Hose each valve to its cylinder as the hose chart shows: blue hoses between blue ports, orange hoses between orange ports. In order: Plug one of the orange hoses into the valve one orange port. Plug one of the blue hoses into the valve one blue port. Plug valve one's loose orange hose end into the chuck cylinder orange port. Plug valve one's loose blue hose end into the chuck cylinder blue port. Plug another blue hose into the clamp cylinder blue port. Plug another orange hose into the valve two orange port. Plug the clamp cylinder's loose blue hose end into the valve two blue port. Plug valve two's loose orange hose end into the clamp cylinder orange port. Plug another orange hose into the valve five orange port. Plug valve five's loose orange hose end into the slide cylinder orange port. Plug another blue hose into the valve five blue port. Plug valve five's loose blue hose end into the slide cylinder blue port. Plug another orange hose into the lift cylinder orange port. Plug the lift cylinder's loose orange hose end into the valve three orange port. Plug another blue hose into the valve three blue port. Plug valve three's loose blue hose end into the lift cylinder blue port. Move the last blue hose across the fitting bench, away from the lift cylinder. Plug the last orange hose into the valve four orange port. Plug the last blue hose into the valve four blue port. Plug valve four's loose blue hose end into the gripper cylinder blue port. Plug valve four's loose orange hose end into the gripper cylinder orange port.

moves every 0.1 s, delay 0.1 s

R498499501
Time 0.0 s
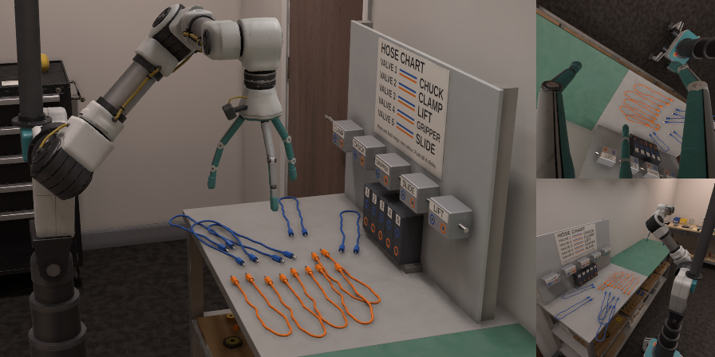C520 R500650652500600499470501595175t500404700i583548700m417548700e453590732

R498496501e506503498
R498490501e512505500
R498481500e517503501
R498473501e518499501
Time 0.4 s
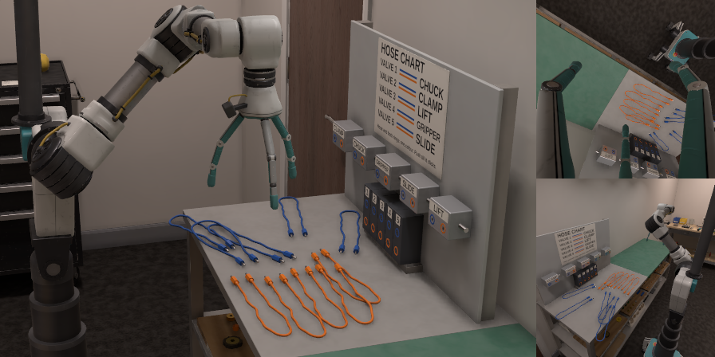C520 R500649652500600500470500595175t500404700i583548700m417548700e454590732

R498466501e517495498
R498468501e515493497
R498471501e512490497
R499474501e511489497
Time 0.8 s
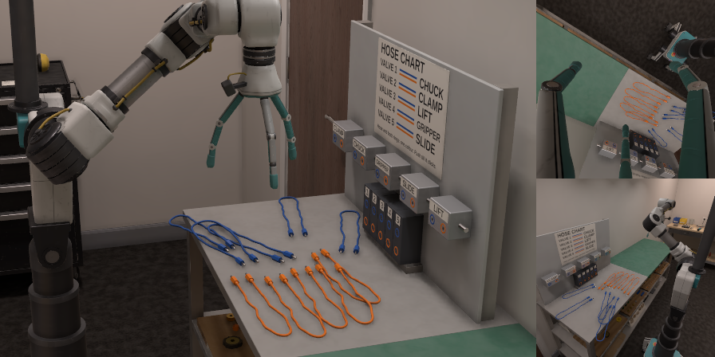C520 R499638652500600499470501595175t500404700i583548700m417548700e459589733

R499474501e511488497
R499474501e512488497
R499474501e512489497
R499477501e513492497
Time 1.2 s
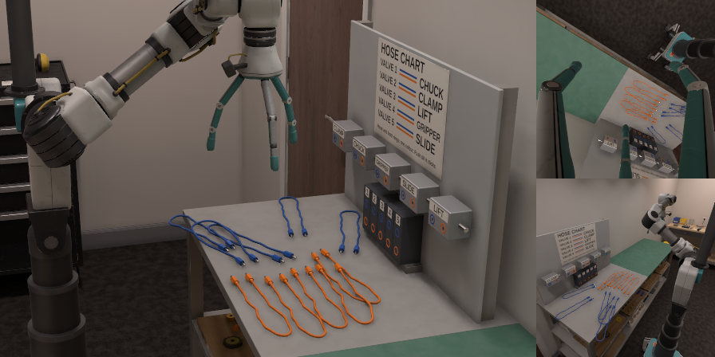C520 R500630652500600499470501595175t500404700i583548700m417548700e462585733

R498484501e514499497
Re512504496
hold
hold
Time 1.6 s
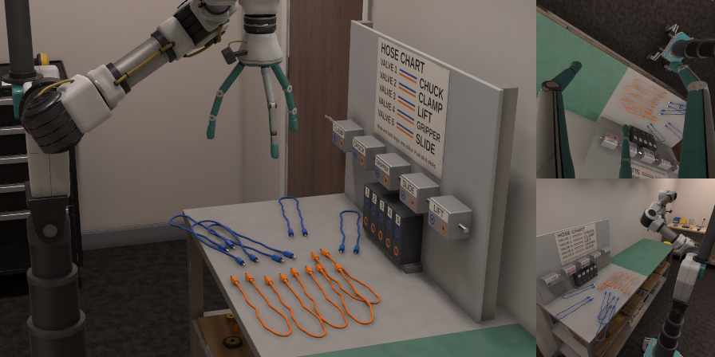C520 R500625652500600499470501595175t500404700i583548700m417548700e466583733

hold
hold
B502502500
B509509500
B519518500
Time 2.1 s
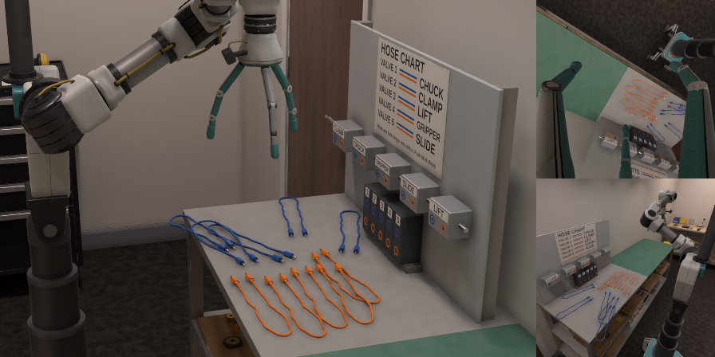C520 R500625652500600500470500595175t500404700i583548700m417548700e466584733

R500498506 B529528500
B537536500
B543541499
B546544499
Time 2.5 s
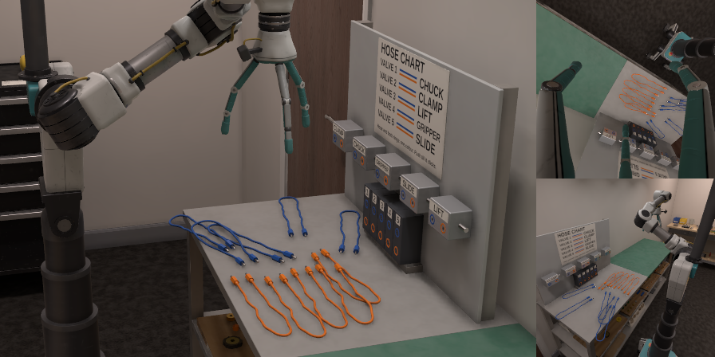C520 R508625665500600500470500595175t500404700i583548700m417548700e473584748

B547544500
B545541500
B540536500
B533530500
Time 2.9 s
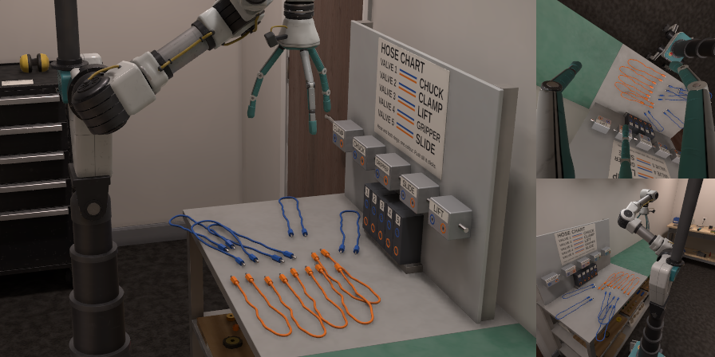C520 R520624690500600499470501595175t500404700i583548700m417548700e486584771

B525523500
B515514500
hold
hold
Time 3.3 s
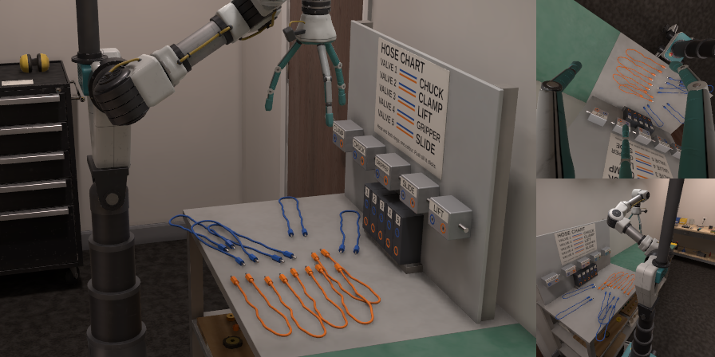C520 R528625703500600499470501596175t500404700i583548700m417548700e495584782

hold
hold
hold
hold
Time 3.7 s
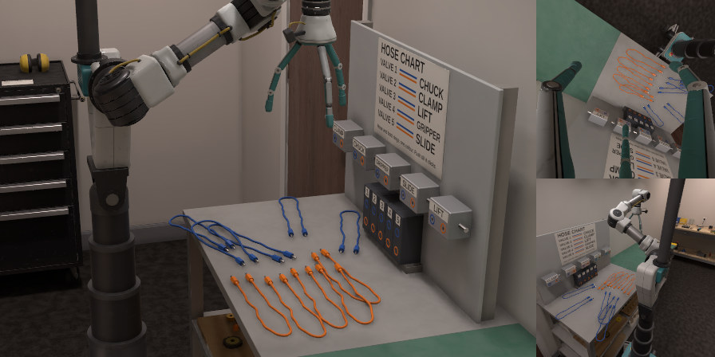C520 R528625701500600500470500596175t500404700i583548700m417548700e495584782

hold
hold
hold
hold
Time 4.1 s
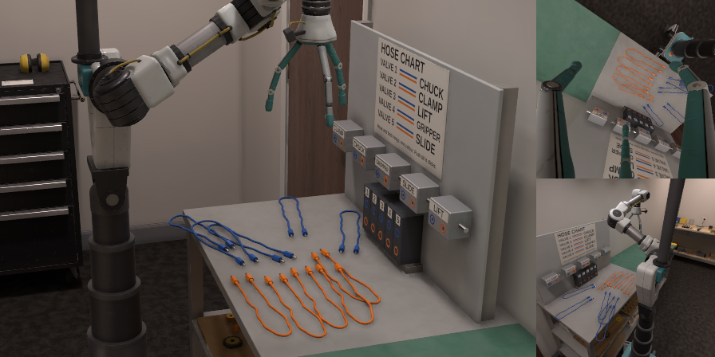C520 R528625702500600500470500595175t500404700i583548700m417548700e494584783

hold
hold
R498499498499500500500
R497500492498501500500
R495501483496503501500
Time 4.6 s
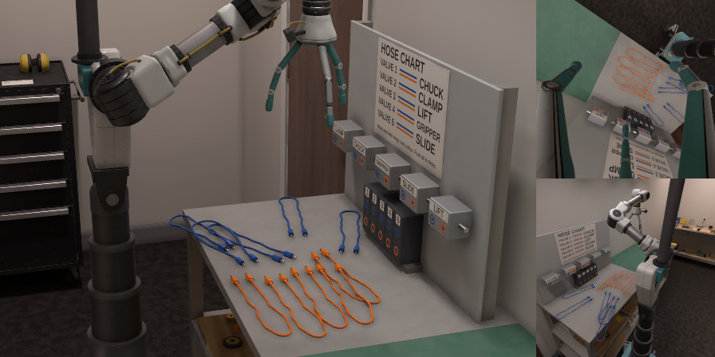C520 R528625702500600499470501595175t500404700i583548700m417548700e494584783

R493502473493505502500
R490502462490506502500
R488502453488507503500e513508481
R484501444485508504500e514509477
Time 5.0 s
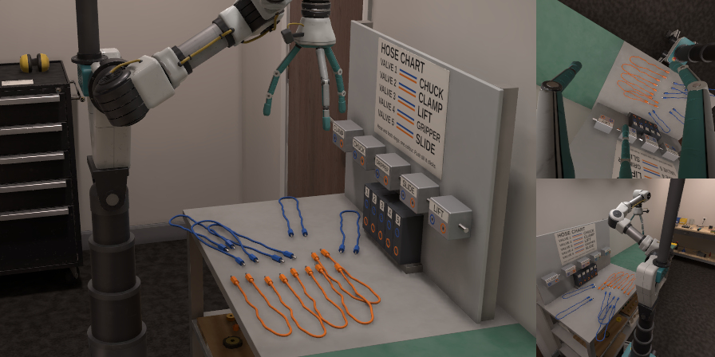C520 R526626693498600493475507597175t500404700i583548700m417548700e497585779

R479499435483510505500e516511474
R473497428480511506500e518515471
R467492421477512507500e519518467
R460487416475513509500e519521464
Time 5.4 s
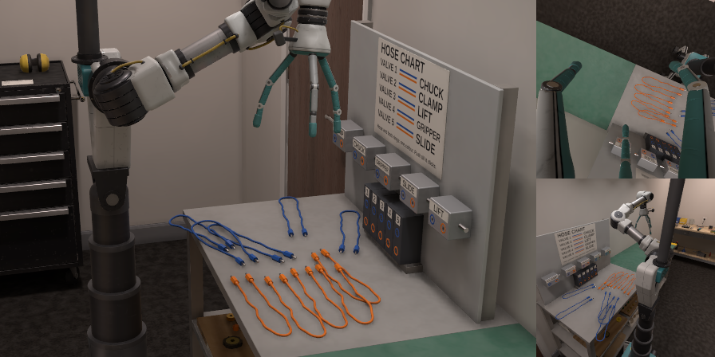C520 R519626670491596475485523596175t500404700i583548700m417548700e501588771

R452479412472513511500e519523460
R445470410470513513500e518525457
R438460410467513515500e517528454
R433449413465513518500e516532449
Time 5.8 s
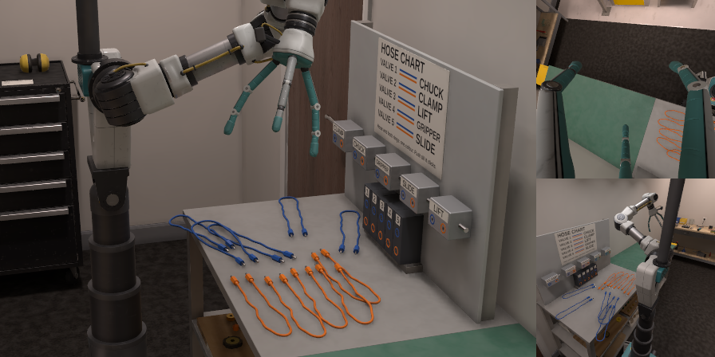C520 R503619638474583450494550586175t500404700i583548700m417548700e507595759

R429436418463513521500e513533448
R427423426462512524500e510535443
R428409436461511527500e506537441
R432397449460510530500e502539438
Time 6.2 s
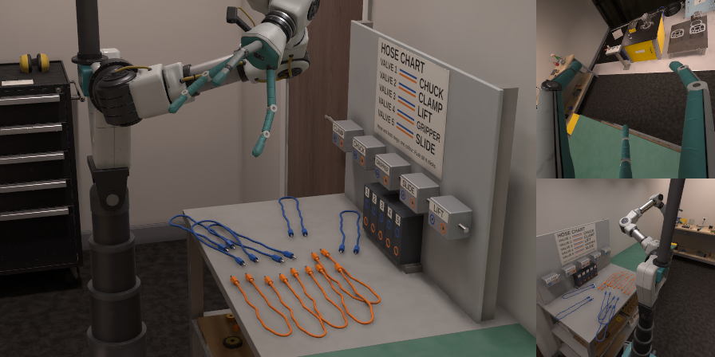C520 R479597607449549429491579561175t500404700i583548700m417548700e511604741

R441385463460509534500e497540436
R454377478460508538500e492539435
R470372492461507542500e486538432
R489372506463505545500e480539431
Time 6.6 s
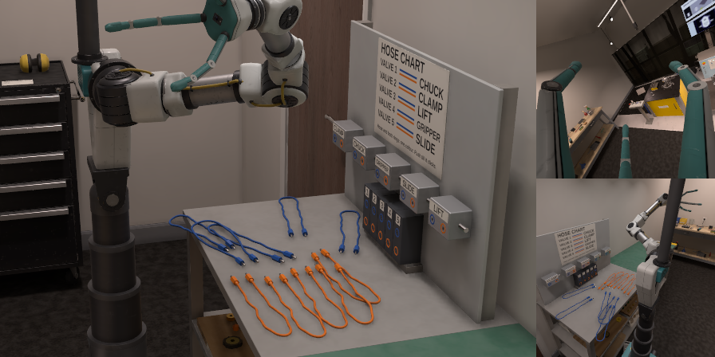C520 R456557592433492426463590524175t500404700i583548700m417548700e511615721

R509376517465505549500e473537428
R529385527468504552500
R548399532471505555500
R560416534475505555500
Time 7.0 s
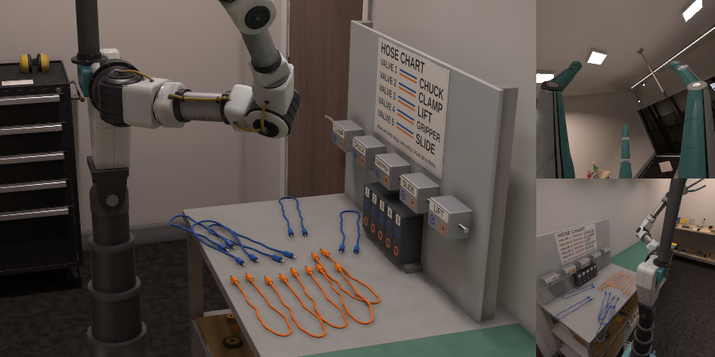C520 R458510596451432446421561496175t500404700i583548700m417548700e504625700

R566434531480507555500
R563451524485509552500e444507435
R554466516489512549500e439502438
R540478505493514544500
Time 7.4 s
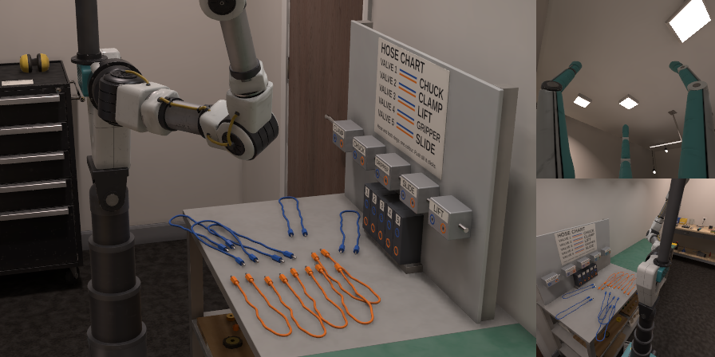C520 R483484607501405469400501495175t500404700i583548700m417548700e490629680

R525487493497516539500e431491448
R511495483500518534500e429489453
R503504473503519530500e427489458
R498512467505519527500e429489465
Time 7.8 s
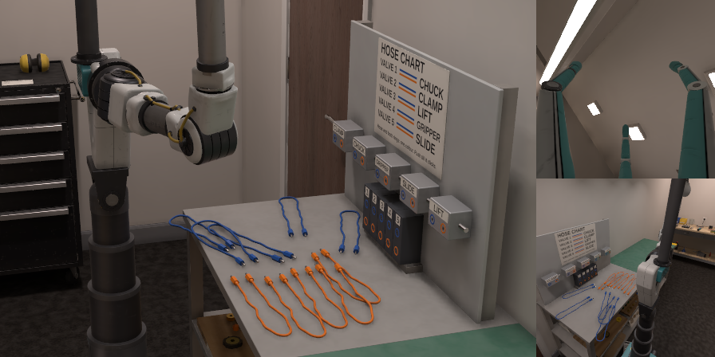C520 R498479606540414469412455514175t500404700i583548700m417548700e470626663

R500519465507518525500e431490472
R503523467508517524500e434490478
R508527470508516522500e435487483
R511529474508515520500e438484488
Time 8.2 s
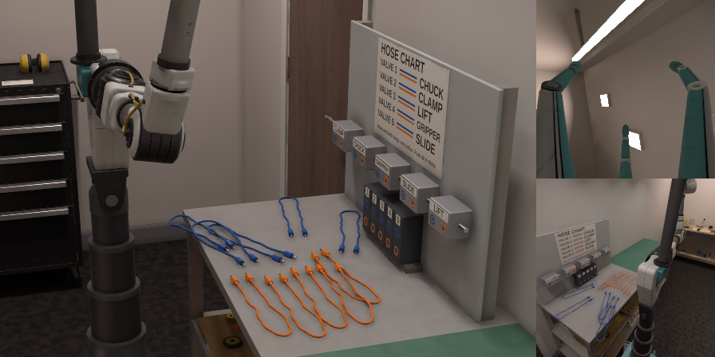C520 R499486593555431452434429526175t500404700i583548700m417548700e447622653

R514531478508514519500e441481493
R514531481508514517500e445475497
R511529484507513516500e450471501
R506526485506514514500e454468505
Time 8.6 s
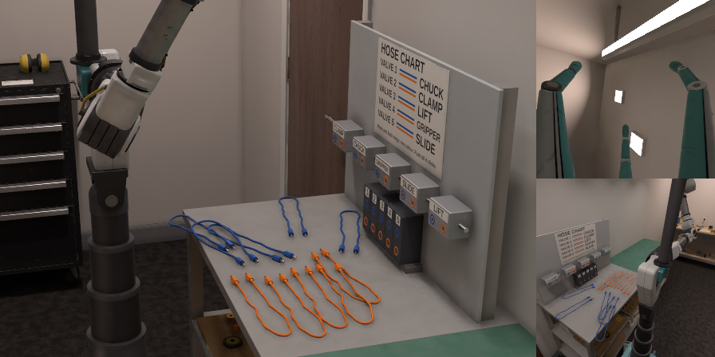C520 R504498583559450436457414529175t500404700i583548700m417548700e426616650

R500523485505514512500e457466509
R496518486504514510500e463464512
R491514487503514508500e468464514
R487510489502514507500e473465515
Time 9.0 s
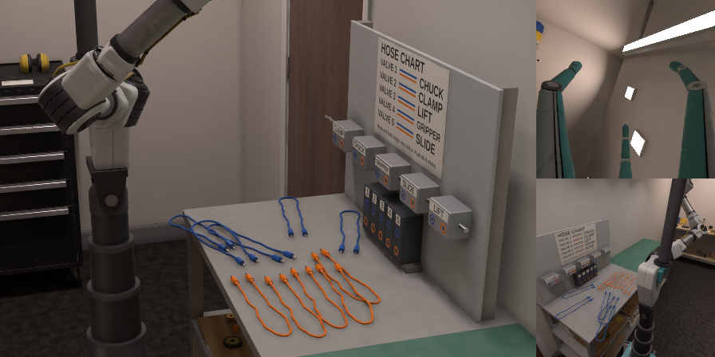C520 R504508576553462424475407529175t500404700i583548700m417548700e410604652

R484507490501513506500e477466516
R482503492500512504500e481468516
R482500494499511503500e484471517
R482497496499511503500e489473516
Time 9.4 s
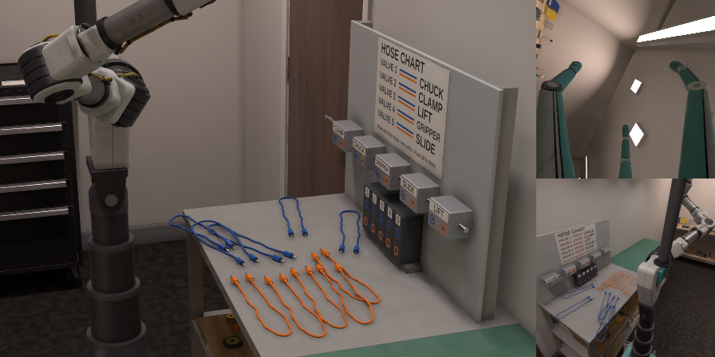C520 R499512571542467416487406530175t500404700i583548700m417548700e400592658

R483496498498510502500e493476515
R484494499498509501500e495479513
R485494500498507501500e497482511
R487493501499506501500e498485510
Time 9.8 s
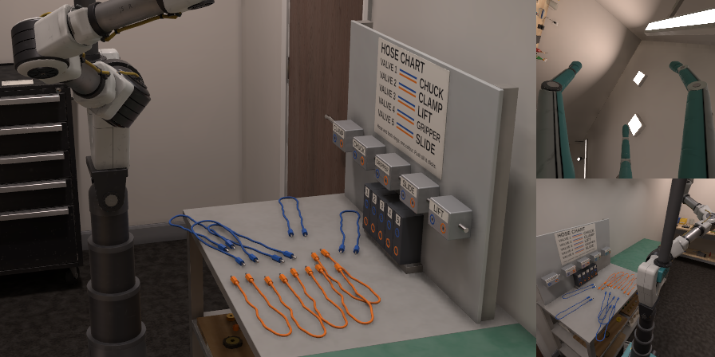C520 R492511569532466412493406534175t500404700i583548700m417548700e396583664

R490494502499505501500e500489507
R493495502e502492505
R496496502499502500500e503496502
hold
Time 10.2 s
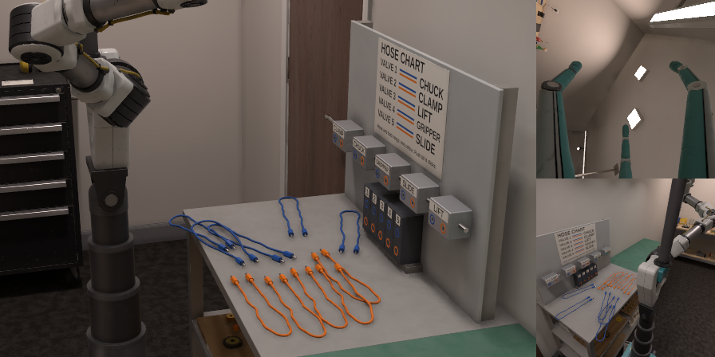C520 R488509569527465410496407536175t500404700i583548700m417548700e394577668

hold
R500499502
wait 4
R500498503
R500497505
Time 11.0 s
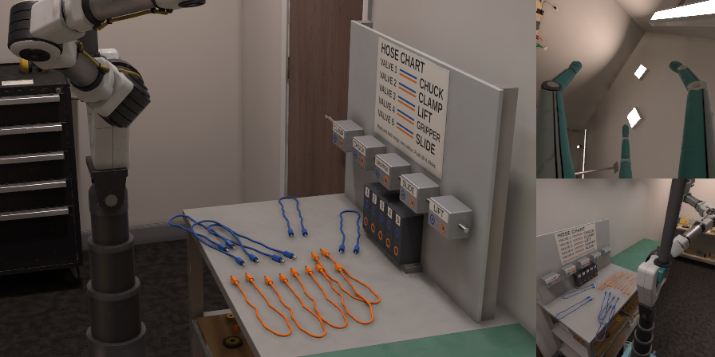C520 R487509569526464410496407536175t500404700i583548700m417548700e393577669

hold
hold
hold
hold
R511520520502492501500t500504500i497498500m503498500e495533480
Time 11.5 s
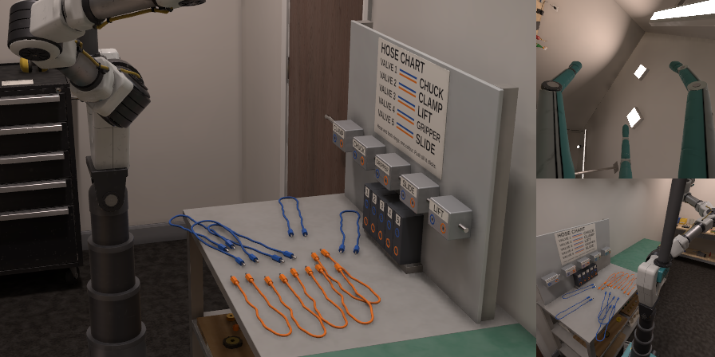C520 R487508570526464410496407536175t500404700i583548700m417548700e393576669

R522541540503484503500t500509500i492495500m508495500e492566465
R531557556504478504500t500512500i490494500m510494500e491583460
R533557560504477504500t500511500i490495500m510495500e489570473
R535558562504476504500t500511500i490495500m510495500e484550487
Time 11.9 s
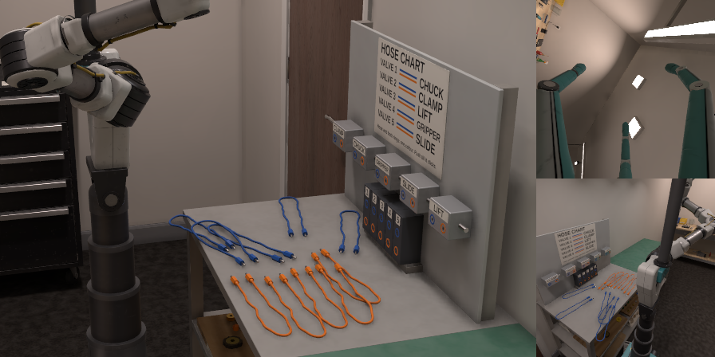C520 R493520579540468414494405532160t500414700i575543700m425543700e390592661

R535558563504476505500t500511500i491495500m510495500e480538495
R533560561504476505500t500511500i491494500m509494500e481534498
R533561559504477506500t500511500i491494500m509494500e483531499
R534562558504477506500t500511500i490494500m510494500e486528500
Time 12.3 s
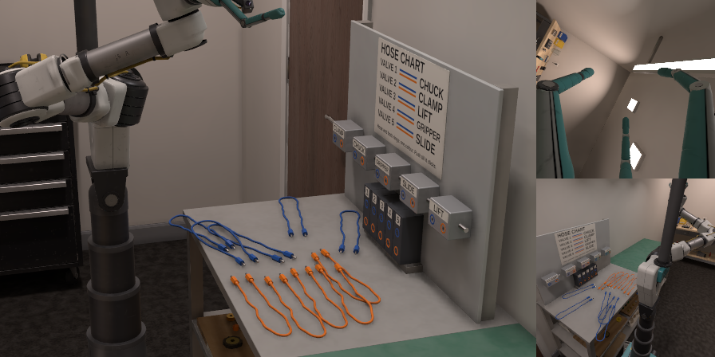C520 R507541601564474427490404526131t500429700i563536700m438536700e383608658

R534562558504478507500t500511500i490495500m510495500
R533562558503478507500t500511500i490495500m510494500
R532563559502479507500t500511500i490494500m510494500
R531563559502479507500t500512500i490494500m510494500
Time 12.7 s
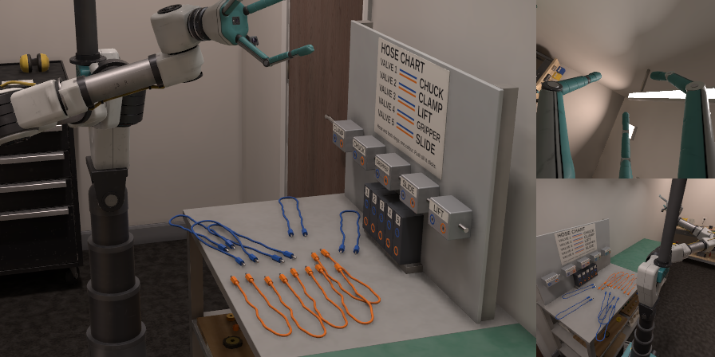C520 R520563622582482446491402519101t500444700i550529700m450529700e379617658

R531563559502480507500t500512500i490494500m510494500
R530563559501480508500t500512500i490494500m510494500
R529564559500481508500t500505499i494496499m506496499
R527565559500482508500t500521495i474485493m526485493e507515496
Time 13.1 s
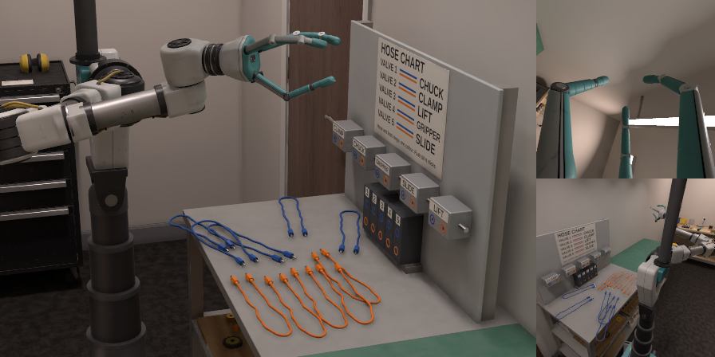C520 R531586643594489466494401516071t500460700i537521700m463521700e379626657

R526565560500483508500t500502500i497498500m503499500
R525565560499484509500t500512498i485491497m515492497
R523565561498484509500t500491502i511506503m489506503
R521566560497485509500i508505502
